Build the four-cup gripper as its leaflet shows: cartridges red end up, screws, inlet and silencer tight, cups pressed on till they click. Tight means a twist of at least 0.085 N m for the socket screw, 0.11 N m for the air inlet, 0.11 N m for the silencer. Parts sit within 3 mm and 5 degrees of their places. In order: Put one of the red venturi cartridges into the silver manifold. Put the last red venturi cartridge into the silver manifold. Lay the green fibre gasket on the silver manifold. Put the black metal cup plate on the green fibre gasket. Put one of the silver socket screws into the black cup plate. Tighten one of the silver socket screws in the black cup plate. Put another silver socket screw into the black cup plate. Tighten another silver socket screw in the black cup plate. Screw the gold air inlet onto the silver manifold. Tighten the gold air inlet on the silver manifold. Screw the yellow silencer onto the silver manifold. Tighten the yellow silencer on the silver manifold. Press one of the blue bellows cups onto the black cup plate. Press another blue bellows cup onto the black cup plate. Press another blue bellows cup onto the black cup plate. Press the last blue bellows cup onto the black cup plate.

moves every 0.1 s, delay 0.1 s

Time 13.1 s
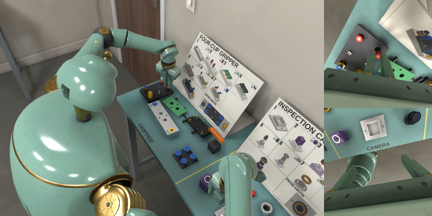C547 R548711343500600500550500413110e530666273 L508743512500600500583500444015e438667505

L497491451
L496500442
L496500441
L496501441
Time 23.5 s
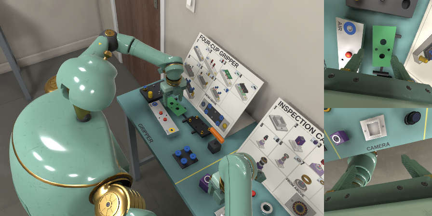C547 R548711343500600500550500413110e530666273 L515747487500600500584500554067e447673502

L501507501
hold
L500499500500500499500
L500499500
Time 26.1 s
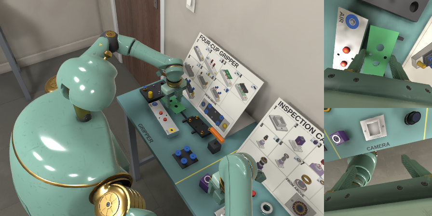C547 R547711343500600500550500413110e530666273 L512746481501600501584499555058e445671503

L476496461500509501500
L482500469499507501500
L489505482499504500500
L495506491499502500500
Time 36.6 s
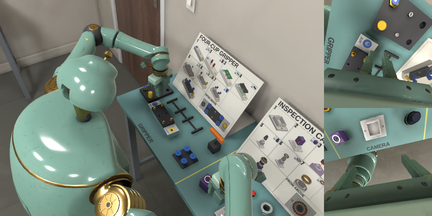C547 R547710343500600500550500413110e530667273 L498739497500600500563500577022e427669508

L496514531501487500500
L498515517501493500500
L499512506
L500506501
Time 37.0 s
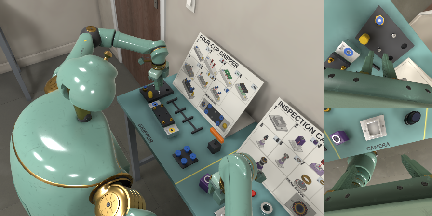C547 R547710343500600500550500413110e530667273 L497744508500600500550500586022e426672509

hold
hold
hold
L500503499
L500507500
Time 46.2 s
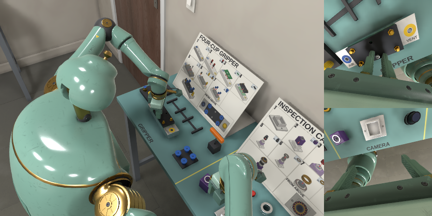C547 R547710343500600500550500413110e530666273 L497746465500600500478500402019e444657501

L500499500500496500500
L500498500500477500500
L499497500500456499500
L499497500500445499500
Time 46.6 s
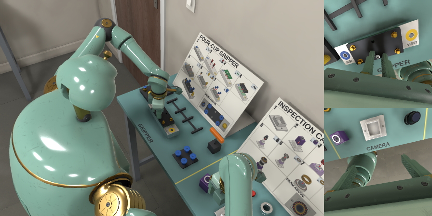C547 R547710343500600500550500413110e530666273 L497746465500600501510501401019e444658502

L499498501499443500500
L500499500499442500500
L500500500500442500500
L500500500500443499500
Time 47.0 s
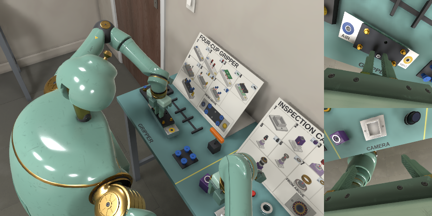C547 R547710343500600500550500413110e530666273 L497745465500600501586501450019e443662503

L499500500500443499500e498507502
L499500500499443499500
L500499500499443500500
L499499500500442500500
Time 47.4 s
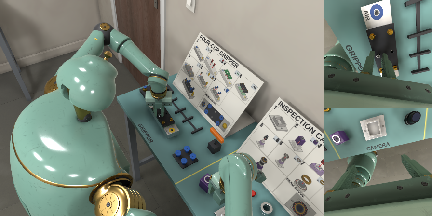C547 R547710343500600500550500413110e530666273 L497745465500600500598500520019e441665504

L499500499500442500500
L500500499500442499500
L500500500500443499500
L499500500500443500500e497507502
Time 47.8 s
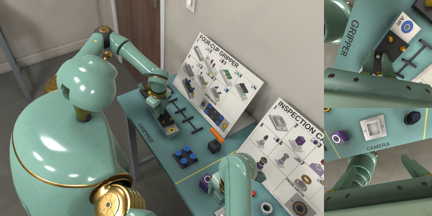C547 R547710343500600500550500413110e530666273 L497745465500600500550499586019e440670505

L499500500499443500500
L500499500500443500500
L500500500500442500500
L500500500500442500500
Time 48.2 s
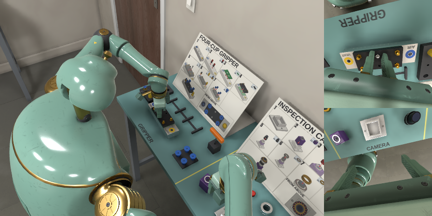C547 R547710343500600500550500413110e530666273 L497745465500600500470500595019e440673506

L499500500500443500500
L499500500500443499500
L500500499500442499500e499508500
L500500499500443500500
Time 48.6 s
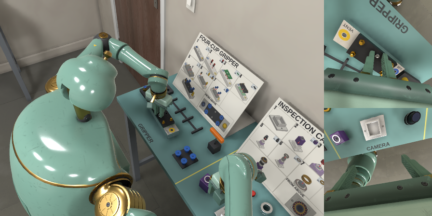C547 R547710343500600500550500413110e530666273 L497745465500600500409500542019e438678506

L500500500500443500500
L499500500500443500500
L499500500500442500500
L499500499500442500500
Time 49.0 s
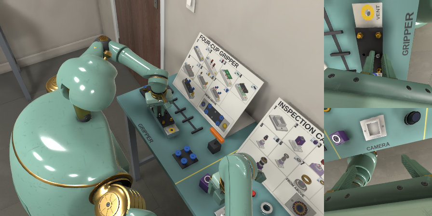C547 R547710343500600500550500413110e530666273 L497745465500600501408500461019e438683506

L500500500500443500500
L500500500500443500500
L500501500500446499500
L499500500500466499500e498505500
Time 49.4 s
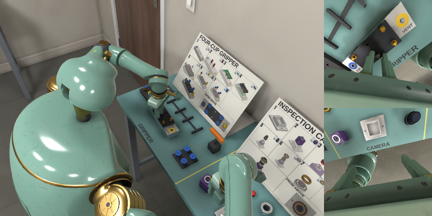C547 R547710343500600500550500413110e530666273 L497746465500600501473501404019e437689505

L499500500499487500482
hold
hold
hold
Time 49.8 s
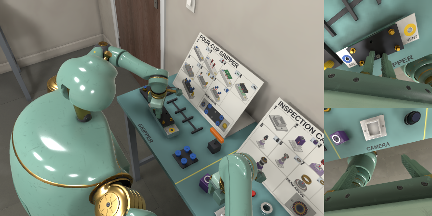C547 R547710343500600500550500413110e530666273 L497746465500600500477500403019e437689505

hold
hold
L500499500
hold
L500499500501504500500
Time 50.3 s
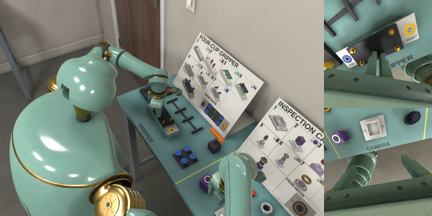C547 R547710343500600500550500413110e530666273 L497746465500600500477500403009e437689505

L500499500501523500500
L500499500500544500500
L500499499500555500500
L500499499500557500500
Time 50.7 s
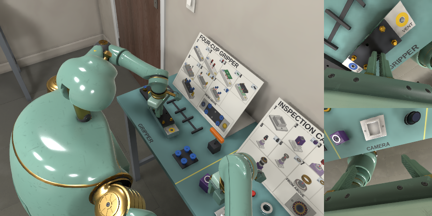C547 R547710343500600500550500413110e530666273 L497746465500600500424500435009e438685506

L500499499500558500500
L499499499500557500500
L499499499500557500500
L499499499500557500500e502485500
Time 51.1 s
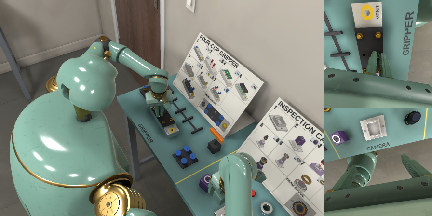C547 R548711343500600500550500413110e530666273 L497746465500600500400500502009e438681506

L499499499500558500500
L499499499500557500500
L498499499500558500500
L498499499501558500500
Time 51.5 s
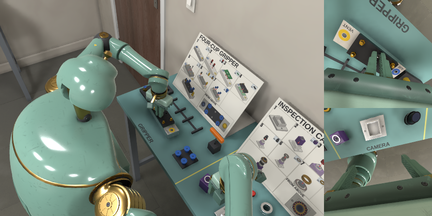C547 R548711343500600500550500413110e530666273 L498746465500600500435500576009e439676506

L498499499501557500500
L498499499500558501500
L498499499500557501500
L498499500501558501500e502486499
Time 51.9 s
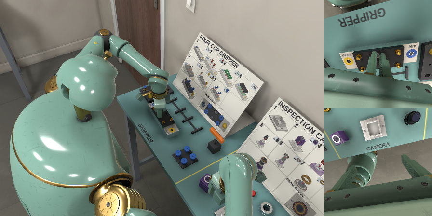C547 R548711343500600500550500413110e530666273 L498746465501600500513500599009e440672505

L498499500501558501500
L498499500501557501500
L498499500500557500500
L498499501500557500500
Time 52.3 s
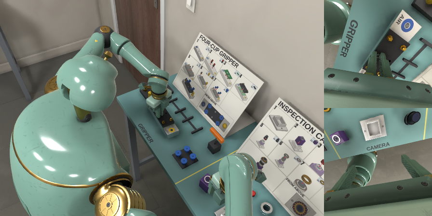C547 R548710343500600500550500413110e530666273 L497746465501600500583500556009e441667505

L498499501501557500500
L499499501501557501500
L499499501501557501500
L499499501501557500500e504488496
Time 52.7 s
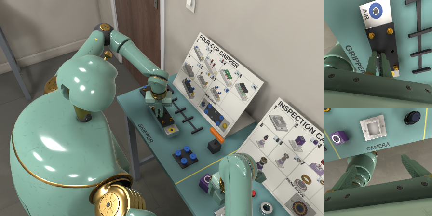C547 R547710343500600500550500413110e530666273 L497746465500600500597500477009e442664504

L500499501501557500500
L500499501501557500500
L500499501501557500500
L500499501501557500500
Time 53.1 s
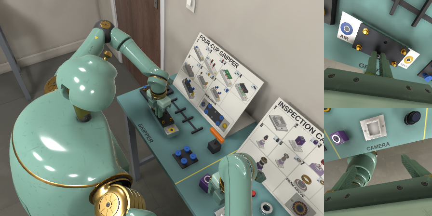C547 R547710343500600500550500413110e530666273 L497746465500600500539500408009e443660502

L500499500501557500500
L500499500501554500500
L500499500501535500500
hold
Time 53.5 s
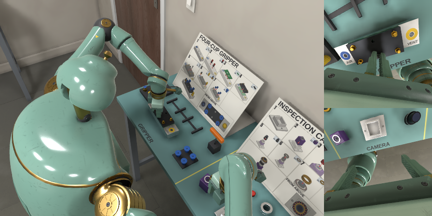C547 R547710343500600500550500413110e530666273 L497746465500600500478500402009e444657501

hold
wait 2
L501499499500500500510
hold
L500499500
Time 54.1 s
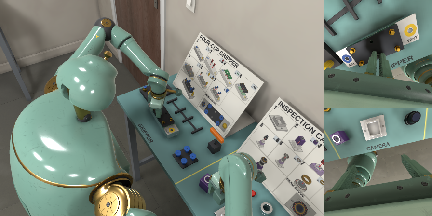C547 R547710343500600500550500413110e530666273 L497746465500600500478500402019e444657501

hold
L499499500500496499500
L499499500500477499500
L499498500500456500500
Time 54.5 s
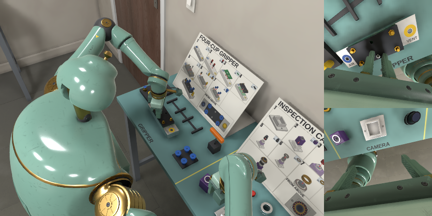C547 R547710343500600500550500413110e530666273 L497746465500600500484501401019e444658502

L499499500499445500500
L500500500499443500500e498504502
L500500500500443500500
L500499499500443500500
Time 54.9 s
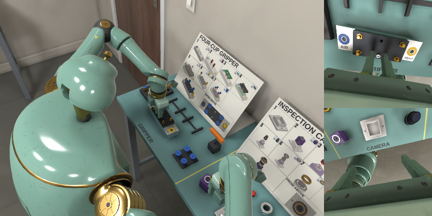C547 R547710343500600500550500413110e530666273 L497746465500600500558500419019e443660502

L499499500500442499500
L499499500500443499500
L499500500499442499500
L500500500499443500500
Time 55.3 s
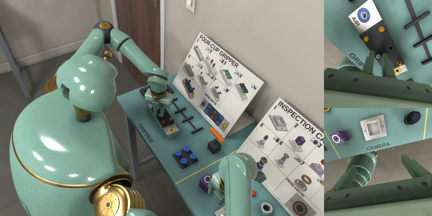C547 R547710343500600500550500413110e530666273 L497745465500600501599500488019e442664504

L500500500500443500500
L500500500500442500500
L499500499500442499500
L499499500500443499500
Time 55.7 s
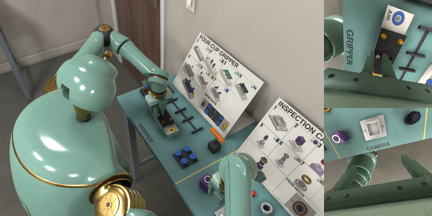C547 R547710343500600500550500413110e530666273 L497746465500600500575500567019e441668505

L500499500500443500500
L500500499500443500500e498507502
L500500499500443500500
L500500500500443499500
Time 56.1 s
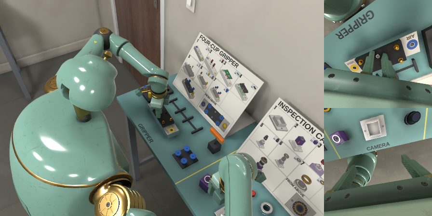C547 R547711343500600500550500413110e530666273 L497746465500600501501499600019e440672505

L500500500500442499500
L499500500500442500500
L499500500499443500500
L500500500499443500500
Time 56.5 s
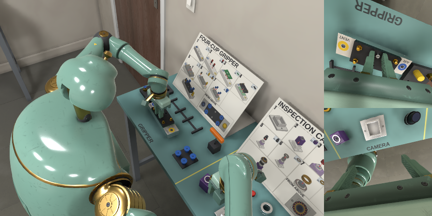C547 R547710343500600500550500413110e530666273 L497746465500600500426500568019e439677506

L500500499500443500500e499508500
L500500499500442500500
L499500500500443500500
L499500500500443500500
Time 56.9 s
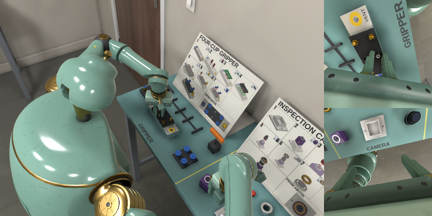C547 R547710343500600500550500413110e530666273 L497746465500600500400500491019e438681506

L500500500500443500500
L500500500500443500500
L500500500500442500500
L499500500500446500500e499509499
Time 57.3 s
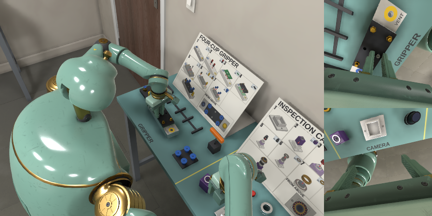C547 R547710343500600500550500413110e530666273 L497746465500600500440500420019e437687505

L499500499500466500500
L500500499500487500482
hold
hold
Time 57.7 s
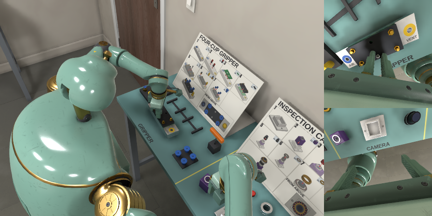C547 R547710343500600500550500413110e530666273 L497746465500600500477500403009e437688505

hold
L500500500500505500500
L500500500500524500500
L500500500500544500500
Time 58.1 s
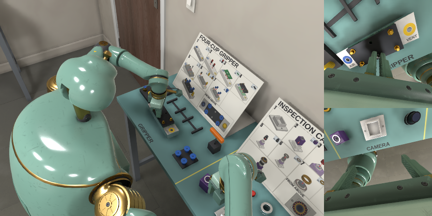C547 R547710343500600500550500413110e530666273 L497746465500600500463500407009e438687505

L500500500500554500500
L500500500500557500500
L499500500500558500500
L499500500500558500500
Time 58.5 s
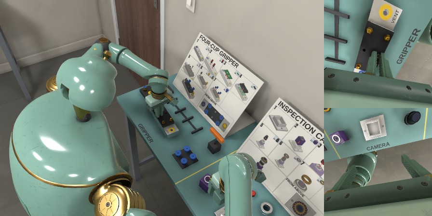C547 R547710343500600500550500413110e530666273 L497746465500600500407500463009e438683506

L499500500500557500500
L499499500500557500500e503486500
L499499500501557500500
L499499500501557500500
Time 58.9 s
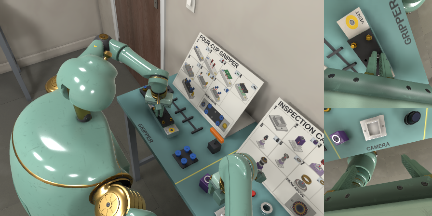C547 R548711343500600500550500413110e530667273 L497746465500600500410500543009e439677506

L499499500500558500500
L499499500500557500500
L499499500501557500500
L499499500501557500500e503487498
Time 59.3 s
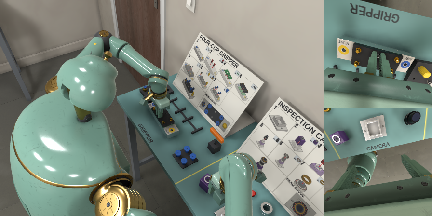C547 R547710343500600500550500413110e530667273 L497746465500600500472500596009e440674506

L499499500500557500500
L499499500500557501500
L499499500501557501500
L499499500501558500500
